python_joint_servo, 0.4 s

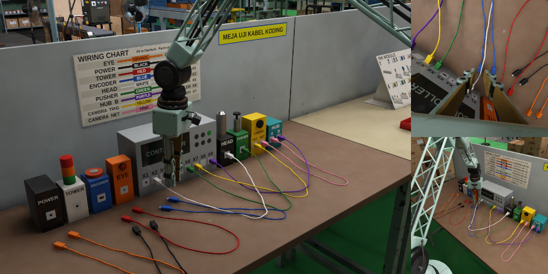R joints 63 51 94 0 32 -5, 421 -762 940, 2 -5 -100, 84 54 0, 27. Torso joints 230. Base. Camera 1041 232 1540, -56 -74 -37, -79 61 -2
arm.servo_j([1.097, 0.883, 1.644, 0.002, 0.562, -0.093])
arm.gripper.move(0.027)
torso.move(0.230)
base.move(0.000, 0.000, 0.000)

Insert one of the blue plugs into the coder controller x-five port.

arm.servo_j([1.111, 0.905, 1.673, 0.005, 0.512, -0.109])
arm.gripper.move(0.000)
